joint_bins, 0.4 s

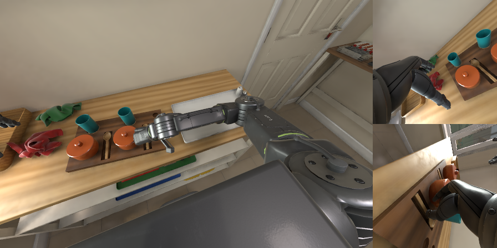R joints 60 29 -85 121 34 -59 -1, 422 55 916, 50 -2 -87, 3 100 -1, 15, tips 13 20 104, 13 59 105, 5 36 62, -8 34 55, -18 33 50. L joints 1 83 21 126 76 -81 33, 432 371 1110, 0 0 -100, -100 0 0, 81, tips 13 10 103, 18 -89 104, 3 -90 105, -11 -90 102, -24 -88 86. Torso joints 743. Base. Head -20 55. Camera 121 -23 1402, 54 -20 -82, -34 -94 0

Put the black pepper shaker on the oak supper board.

132 142 133 136 135 125 140 55 128 127 128 128 130 128 128 128 129 128 128 128 128 128 128 128 128 128 128 127 128 128 255 128 128 128 128 128 128 128 128 128 128 128 128 128 128 128 129 128 128 128 128 128
